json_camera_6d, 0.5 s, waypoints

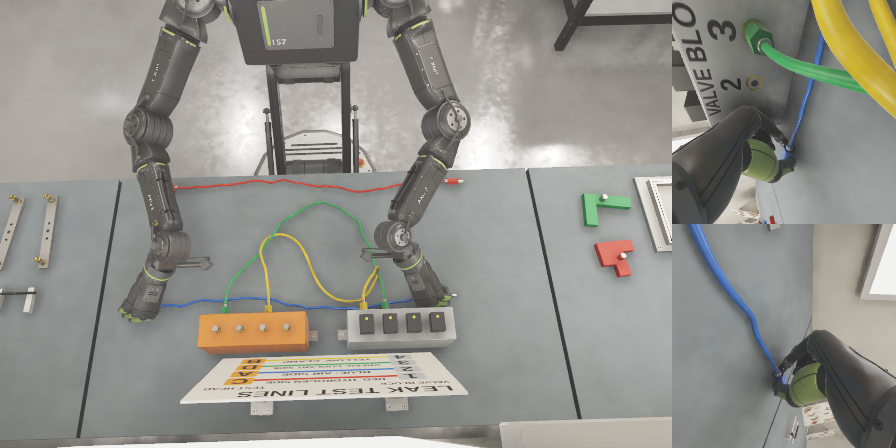R -480 199 1142, -71 25 66, 3 95 -32, 6, tips 15 32 124, 15 61 126, 6 43 74, -10 40 66, -21 39 60. L 253 171 1149, 71 21 67, -2 -95 33, 7, tips 15 -32 124, 15 -64 126, 6 -44 74, -10 -40 66, -22 -39 60. Base. Camera 1140, -1 -39 -92
{"right": {"position": [-0.480, 0.199, 1.142], "rotation": [0.705, 0.211, 0.677, 0.027, 0.946, -0.323], "gripper": 0.006, "thumb": [0.015, 0.032, 0.124], "index": [0.015, 0.061, 0.126], "middle": [0.006, 0.043, 0.074], "ring": [-0.010, 0.040, 0.066], "little": [-0.021, 0.039, 0.060]}, "left": {"position": [0.253, 0.171, 1.149], "rotation": [-0.708, 0.247, 0.662, -0.024, -0.945, 0.326], "gripper": 0.007, "thumb": [0.015, -0.032, 0.124], "index": [0.015, -0.064, 0.126], "middle": [0.006, -0.044, 0.074], "ring": [-0.010, -0.040, 0.066], "little": [-0.022, -0.039, 0.060]}, "base": [0.000, 0.000, 0.000]}

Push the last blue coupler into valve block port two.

{"right": {"position": [-0.481, 0.199, 1.145], "rotation": [0.707, 0.206, 0.677, 0.025, 0.949, -0.315], "gripper": 0.000, "thumb": [0.018, 0.060, 0.113], "index": [0.020, 0.034, 0.114], "middle": [0.006, 0.044, 0.069], "ring": [-0.009, 0.040, 0.061], "little": [-0.020, 0.039, 0.055]}, "left": {"position": [0.254, 0.171, 1.153], "rotation": [-0.710, 0.241, 0.662, -0.026, -0.948, 0.317], "gripper": 0.000, "thumb": [0.018, -0.059, 0.113], "index": [0.020, -0.035, 0.114], "middle": [0.006, -0.044, 0.071], "ring": [-0.010, -0.041, 0.063], "little": [-0.021, -0.039, 0.056]}, "base": [0.000, 0.000, 0.000]}
